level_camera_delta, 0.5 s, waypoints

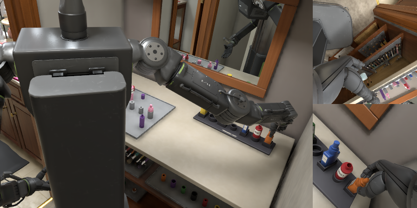R 576 716 895, 0 100 0, 53 0 85, 24, tips 12 21 105, 20 57 106, 5 57 106, -8 33 55, -18 33 50. L -328 806 702, 52 -22 82, -22 -97 -12, 81, tips 13 10 103, 18 -89 104, 3 -90 105, -11 -90 102, -24 -88 86. Base. Camera 1621, 4 56 83, 100 -8 0

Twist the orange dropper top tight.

R500500499500510500479t500508499i500493499m500493500r500500499l501500499 L500500500i500500500 B500500500
